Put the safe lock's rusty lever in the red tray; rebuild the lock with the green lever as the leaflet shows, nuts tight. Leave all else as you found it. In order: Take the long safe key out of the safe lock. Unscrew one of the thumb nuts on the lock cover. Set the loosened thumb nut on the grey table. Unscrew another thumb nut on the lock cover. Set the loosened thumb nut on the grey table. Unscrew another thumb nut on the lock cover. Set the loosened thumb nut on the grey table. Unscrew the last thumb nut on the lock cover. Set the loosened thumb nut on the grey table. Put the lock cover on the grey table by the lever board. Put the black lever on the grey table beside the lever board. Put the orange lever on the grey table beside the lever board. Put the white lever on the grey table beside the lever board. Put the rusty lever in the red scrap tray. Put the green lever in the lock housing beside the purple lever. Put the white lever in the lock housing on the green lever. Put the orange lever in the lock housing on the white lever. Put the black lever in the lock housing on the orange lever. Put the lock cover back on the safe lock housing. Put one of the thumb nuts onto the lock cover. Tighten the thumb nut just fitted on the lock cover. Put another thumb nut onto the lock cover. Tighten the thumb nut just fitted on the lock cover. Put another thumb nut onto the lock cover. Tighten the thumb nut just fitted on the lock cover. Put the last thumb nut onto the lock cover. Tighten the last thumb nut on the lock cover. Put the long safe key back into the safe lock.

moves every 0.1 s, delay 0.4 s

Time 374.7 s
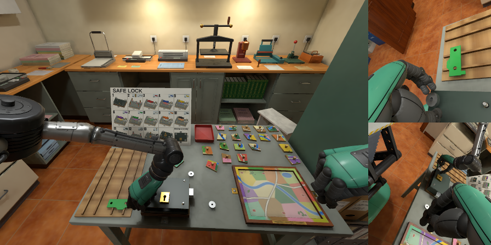C537 R573579289500600500400500508000t515559618i522544622m505540620r490542557l479542551e620574224 L467630315501600500587500549031t515476624i523430625m507430625r490460566l478461560e422543303 E506534

Lt500496500i500501500m500499500
Lt500499499i500502499m500502499
Lt500495499i500504499m500505499r500500498l500500498
Lt500497499r500500497l501500497
Lt500496499r500500497
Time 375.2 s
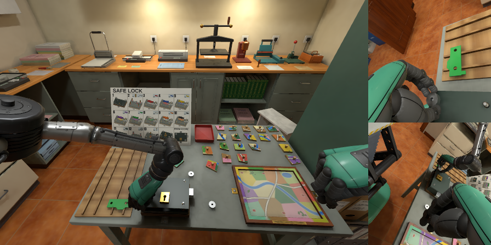C537 R573579289500600500400500508000t515559618i522544622m505540620r490542557l479542551e620574224 L468630315501600500587500550020t515470624i524436626m506434625r490460566l478461560e422543303 E506534

Lt500494499i499504499r500500497l501499497
Lt501493498r500500497
Li499504498m500504498r500500497l500500498
Lr500500497l500500498
Li499505498m500505498l500500498
Li499505499r500499497l500499498
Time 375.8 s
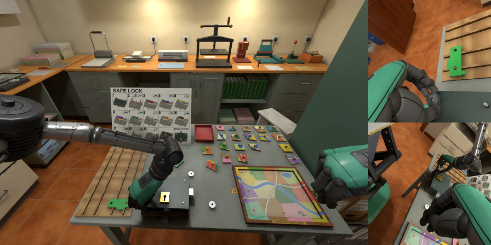C537 R573579289500600500400500508000t515559618i522544622m505540620r490542557l479542551e620574224 L467630315501600500587500550018t515469624i524438626m506436626r490460562l479460556e422543303 E506534

L500499500500493500500t501493498l500499498
L501499500500485500500r500499498
L501499501500475500500r500499498l500499499
L501499501500467500500t501492498l500499499
L500500500500464500500t501492498i499506498m500506498r500499499e489504495
L500500500500463500500r499498499e486502494
